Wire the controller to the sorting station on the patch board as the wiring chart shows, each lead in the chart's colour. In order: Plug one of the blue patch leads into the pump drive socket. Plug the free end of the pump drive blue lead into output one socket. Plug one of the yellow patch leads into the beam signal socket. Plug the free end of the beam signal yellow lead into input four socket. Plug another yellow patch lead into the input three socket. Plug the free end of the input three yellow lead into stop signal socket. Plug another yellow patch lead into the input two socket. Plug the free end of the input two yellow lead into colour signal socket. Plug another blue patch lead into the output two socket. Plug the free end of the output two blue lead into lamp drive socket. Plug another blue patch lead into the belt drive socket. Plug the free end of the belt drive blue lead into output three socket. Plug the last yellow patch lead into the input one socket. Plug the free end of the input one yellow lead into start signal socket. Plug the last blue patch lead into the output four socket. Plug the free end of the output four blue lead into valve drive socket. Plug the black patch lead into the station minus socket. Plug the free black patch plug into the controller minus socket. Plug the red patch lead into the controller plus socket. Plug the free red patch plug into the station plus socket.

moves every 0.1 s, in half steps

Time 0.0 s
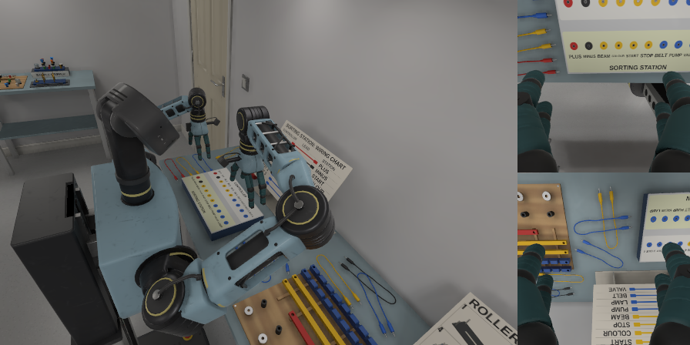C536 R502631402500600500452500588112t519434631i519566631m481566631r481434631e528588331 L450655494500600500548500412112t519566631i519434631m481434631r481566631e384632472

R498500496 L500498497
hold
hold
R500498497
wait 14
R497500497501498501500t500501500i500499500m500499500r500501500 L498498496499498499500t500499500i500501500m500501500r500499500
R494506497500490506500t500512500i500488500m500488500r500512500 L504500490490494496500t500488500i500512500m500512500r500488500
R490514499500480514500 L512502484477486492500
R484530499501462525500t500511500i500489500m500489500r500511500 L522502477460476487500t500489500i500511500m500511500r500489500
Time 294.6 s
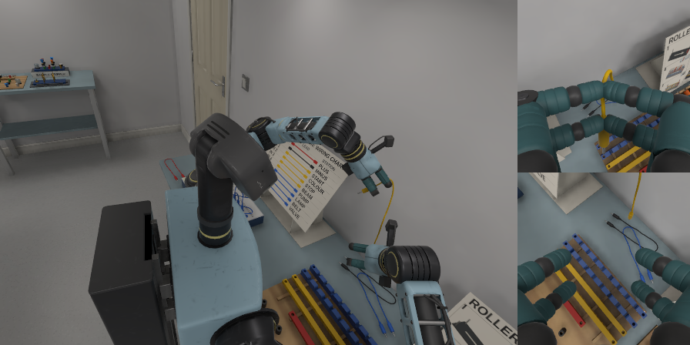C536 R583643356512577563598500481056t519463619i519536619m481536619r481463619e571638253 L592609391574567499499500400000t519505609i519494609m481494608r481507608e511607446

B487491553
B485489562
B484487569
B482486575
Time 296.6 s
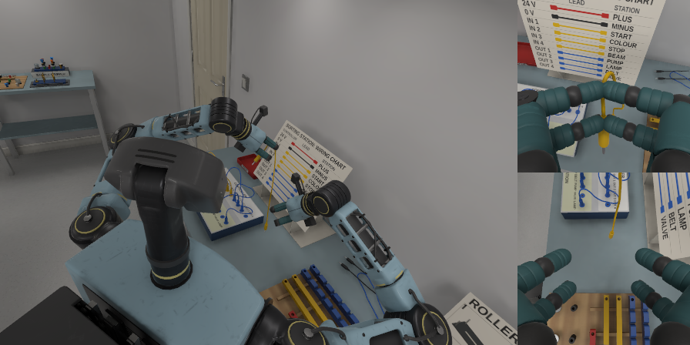C536 R532643393469577556587500549056t519463619i519536619m481536619r481463619e589638308 L515609425557567548564500423000t519505609i519494609m481494608r481507608e417607413

R504508496500498497500 L503502491500502500500
R511522497498494493500 L508508488500506500500
R523540497495488485500 L516518483500510500500
R531552496491480478500 L523524478500516500500
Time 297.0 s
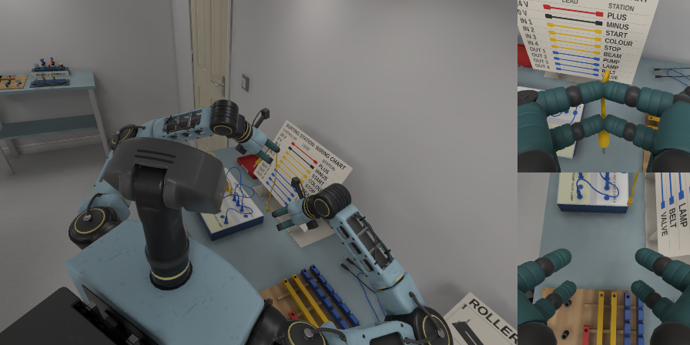C536 R535648392471579553584495553056t519463619i519536619m481536619r481463619e589638307 L517611423559567545561500421000t519505609i519494609m481494608r481507608e418608413

R539566493486470468500 L529534472500526500500
R544576492482460461500 L530544468500534500500
R545582493480452457500 L530558468500544500500
R545582496476448455500 L530568471499548499500t500492494i500512490m500510492r500489492
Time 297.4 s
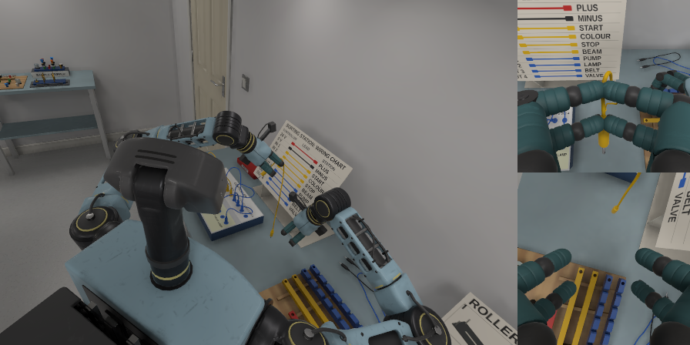C536 R543662391479590538566485574056t519463619i519536619m481536619r481463619e589639307 L523620418567567532543500410000t519505609i519494609m481494608r481507608e418613414

R545580496473444458500 L529572472499546499500t500490492i500514488m500512490r500488490
R545578496471442461500 L529570472499540499500t500489490i500516485m500514487r500486487
R544578494469442466500 L529566472501526499500t500488489i500518483m500516485r500484485e506532503
R544578494468446470500 L526562472t500487488i500519481m500517483r500483483
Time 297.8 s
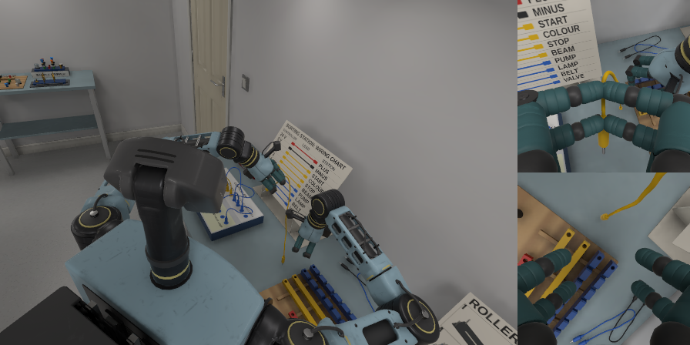C536 R551677390491598515532488594056t519463619i519536619m481536619r481463619e587640313 L529632413572567517523500403000t519504609i519494609m481494608r481507608e418621415

R539572493472454477500 L518558478i500519482m500517484r500483484
R537562493478464482500 L509552484t500489490i500517484m500515486r500485486
R528548494487476488500 L504542490t500491493i500513489m500512490r500488490
R518534495491486492500 L498530496t500493495i500510492m500509493r500492493
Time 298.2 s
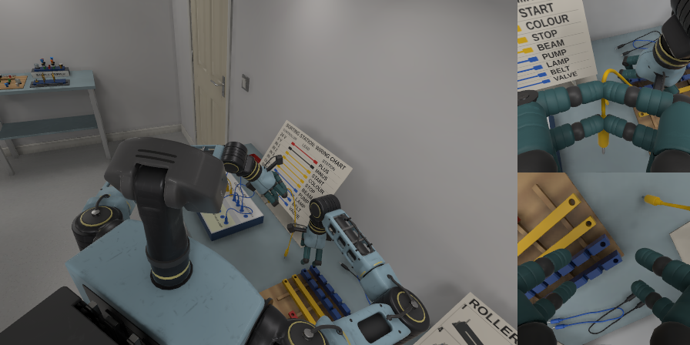C536 R557687389498600502512498599056t519463619i519536619m481536619r481463619e585641317 L531641410573567516522500402000t519505609i519494609m481494608r481507608e419625415

R508518497496494496500 L484528499500502500500
L466534501
L439552503
R499498499 L417568507
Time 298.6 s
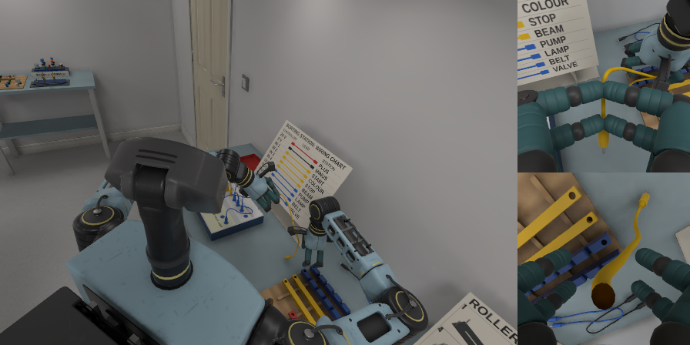C536 R559689389500600500509500600056t519463619i519536619m481536619r481463619e585642317 L525649411573567516521500402000t519505609i519494609m481494608r481507608e413628415

L400586507e389530469
R496498499 L391596510t500492493i500513489m500511491r500489491e378524457
R486500506501500501500 L391606510t500490492i500515487m500513489r500488489e382518447
R471502516502500504500 L396612512t500489490i500516485m500514487r500486487e391514441
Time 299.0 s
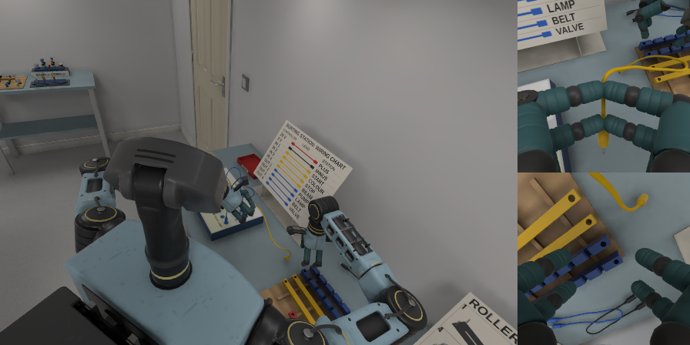C536 R557689390499600500509500600056t519463619i519536619m481536619r481463619e584642318 L506666413573566516521500402000t519505609i519494609m481494608r481507608e392633408

R450504533500500511500 L400616510t500488489i500518483m500516485r500484485e406506439
R429504546500500517500 L405616510t500489490i500517484m500515486r500485486
R410506558502500524500e458510559 L408612507t500491492i500514488m500512490r500488490
R400506565504500528500e451512561 L415606502t500493495i500510492m500509494r500491494
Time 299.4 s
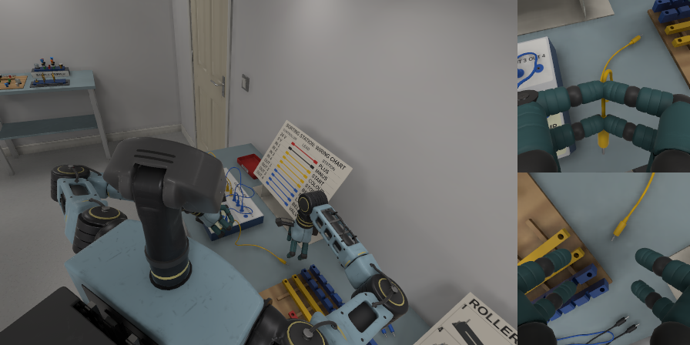C536 R544690399488599500509501600056t519463619i519536619m481536619r481463619e579644326 L489687415573566516521500402000t519505609i519494609m481494608r481507608e376634397

R401508564505500527500e448514558 L425592498
R413506558505500524500e449514551 L438578496m500509493r500491493
R432504543505500515500e459508541 L452560496
R453502530503500511500 L463546495
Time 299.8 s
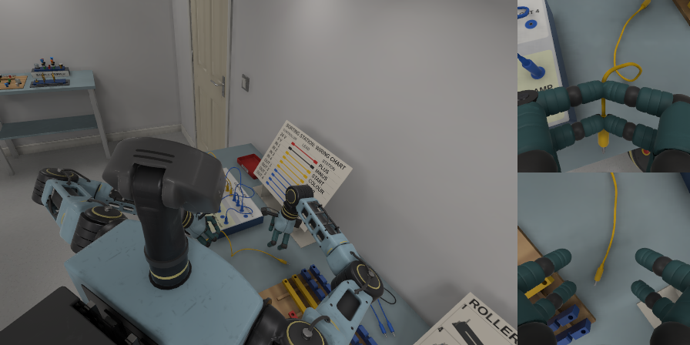C536 R529692409476597501509501600056t519463619i519536619m481536619r481463619e570646335 L478700415573566516521500402000t519505609i519494609m481494609r481507609e370633391

R475500515 L479526496
R490500505
L498502496
hold
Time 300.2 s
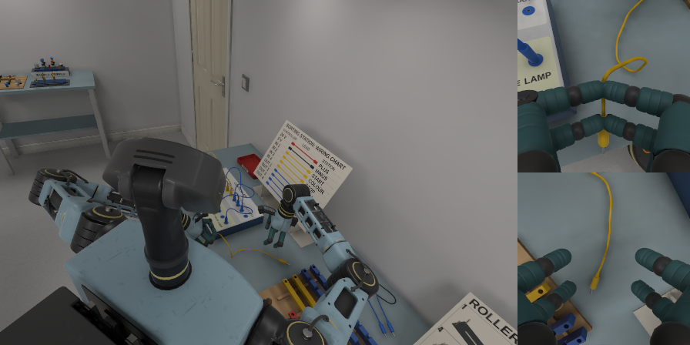C536 R527692410474597502509500600056t519463619i519536619m481536619r481463619e568646337 L476703415573567516521500402000t519505609i519494609m481494609r481507609e369633390

hold
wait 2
R503498497 L504498496
hold
hold
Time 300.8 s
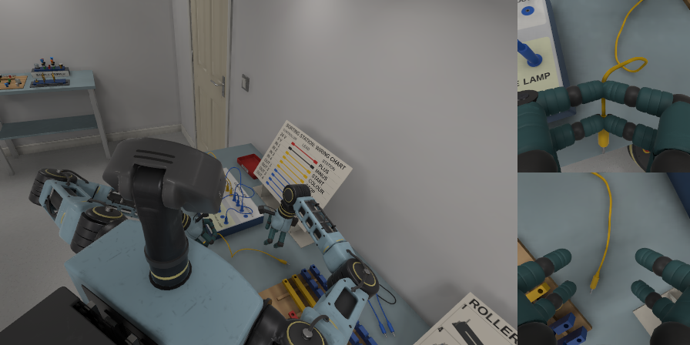C536 R527692410474597502509500600056t519463619i519536619m481536619r481463619e568646337 L476703414573567516521500402000t519505609i519494609m481494609r481507609e369633390

hold
R504510496500504497500t500508493i500492493m500492493r500508493 L503500494499502510500
R508524494498508493500t500512490i500489490m500489490r500512490 L503500491498506523500
R514540491495516487500t500511491i500489491m500489491r500511491 L504500487496512543500
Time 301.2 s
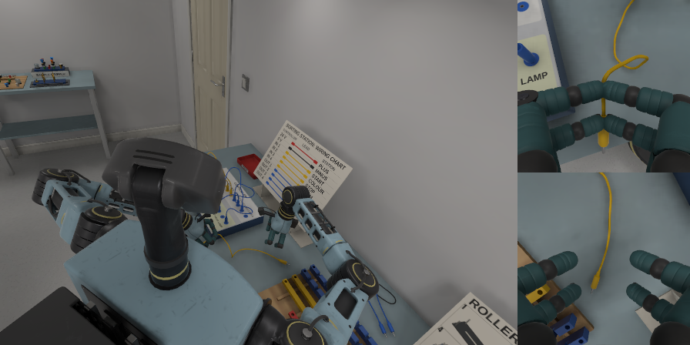C536 R528694410477597502512501599040t519472612i519528613m481528613r481472613e568647337 L477703414567573514519501402000t519505609i519494609m481494609r481507609e370633391

R517550491492524482500t500509496i500491495m500491495r500509495 L505502483495516558500t500492494i500512491m500510492r500490492
R517554491491530478500t500501500i500499500m500499500r500501500 L507502481495518569500t500491493i500514489m500512490r500488490
R517554491492532476500t500504498i500493497m500493497r500507497 L505502480494520574500t500490491i500515486m500514487r500486487
R515552492495532476500t500504499i500496499m500495499r500505499 L504500481494520574500t500489490i500517484m500515486r500485486
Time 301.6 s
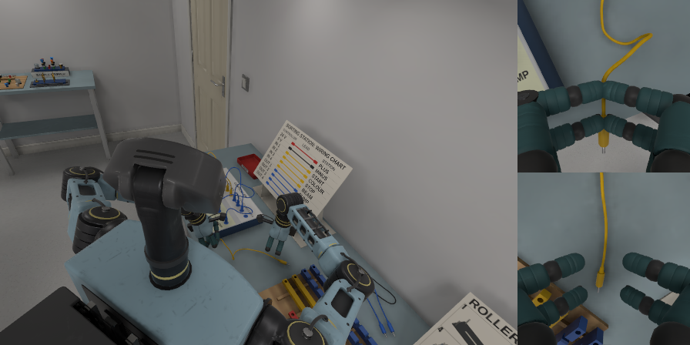C536 R531704409490599500530503595028t519478609i519522609m481522609r481478609e567649337 L477704411534594505507502400000t519505609i519494609m481494609r481507609e381637400

R514548491498528479500t500507496i500491495m500491495r500509495 L504500481494520571500t500487488i500518482m500517483r500483483e621512567
R513540493500522483500t500502500i500498500m500498500r500502500 L505500483496516560500t500486487i500520480m500518481r500482481
R510530493500516489500t500504498i500493497m500493497r500507497 L505500486498510542500
R505518494t500499502i500502502m500502502r500498502 L501502490499504524500
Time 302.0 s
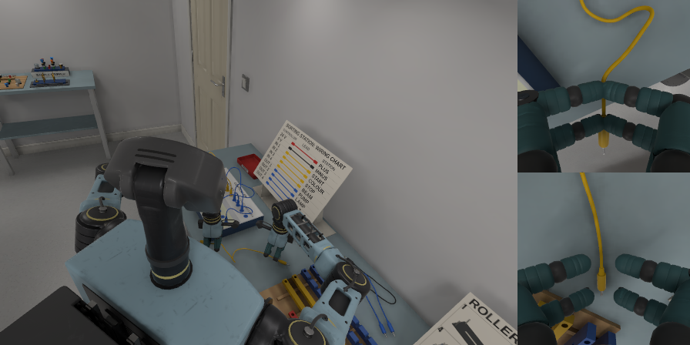C536 R534711408499600500542501591017t519483607i519516607m481516607r481484607e565651338 L477705408503600500498500400000t519504609i519494609m481494609r481507609e398639410

L500500494t500487488i500519482m500517483r500483483
R500500497501500499500 Lt500490491i500515486m500514487r500486487
Lt500492494i500512491m500510492r500490492
Lt500493495i500511492m500509493r500491493
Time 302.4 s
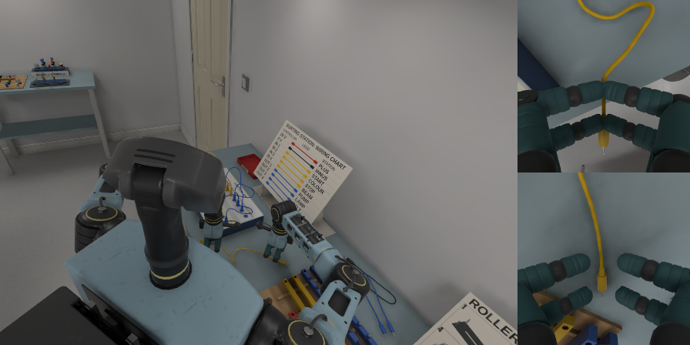C536 R534712408500600500543500590021t519481609i519519609m481519609r481481609e565651337 L476705408500600500498500400000t519505609i519494609m481494609r481507609e401639410

R500502497
R497514497
R496528496
R496538496
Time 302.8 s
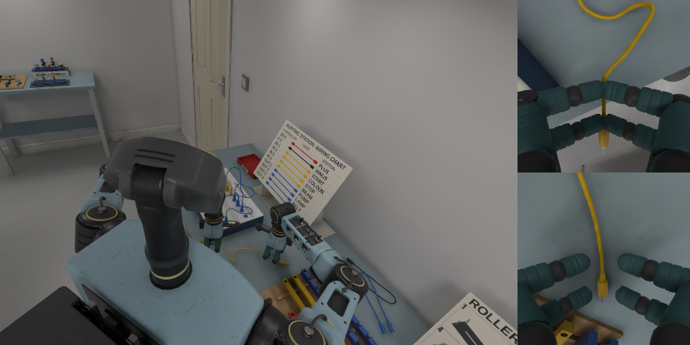C536 R534715407500600500543500590021t519481609i519519609m481519609r481481609e564652337 L476705408500600500498500400000t519505609i519494609m481494609r481507609e401639410

R496540496
R498534496
R500524497t500505500i500495500m500495500r500505500
R500514497
